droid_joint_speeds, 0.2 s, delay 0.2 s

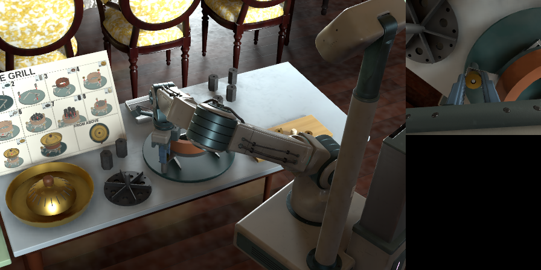R joints -72 57 -74 111 63 65 120, 498 172 75, 0 0 -100, 53 -85 0, 25. Torso joints 482. Base. Camera -508 1067 1259, 53 -56 -63, -71 -71 3

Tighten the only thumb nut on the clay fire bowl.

[0.03, -0.06, 0.06, -0.01, -0.06, -0.06, -0.35, 0.66, 0.000, 0.000, 0.000, 0.00]
